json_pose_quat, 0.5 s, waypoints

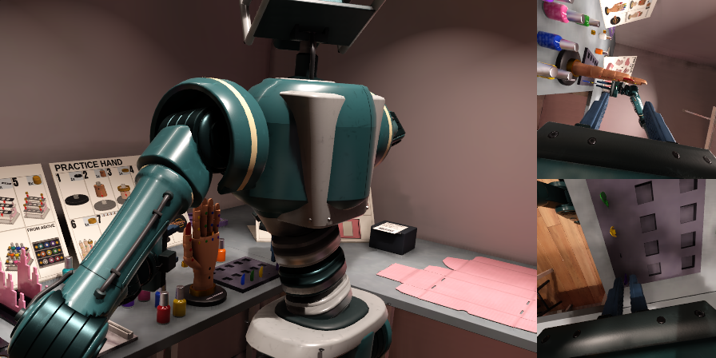R 323 -385 46, 0 0 -100, 100 2 0, 12. L 291 43 182, 38 -93 0, 0 0 100, 56. Base. Camera -479 772 527, 58 -79 -18, -79 -60 7
{"right": {"position": [0.323, -0.385, 0.046], "rotation": [0.000, -0.700, -0.714, -0.001], "gripper": 0.012}, "left": {"position": [0.291, 0.043, 0.182], "rotation": [0.693, 0.694, 0.137, 0.136], "gripper": 0.056}, "base": [0.000, 0.000, 0.000]}

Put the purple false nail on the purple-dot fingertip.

{"right": {"position": [0.323, -0.384, 0.043], "rotation": [0.000, -0.700, -0.714, -0.002], "gripper": 0.000}, "left": {"position": [0.291, 0.043, 0.183]}}
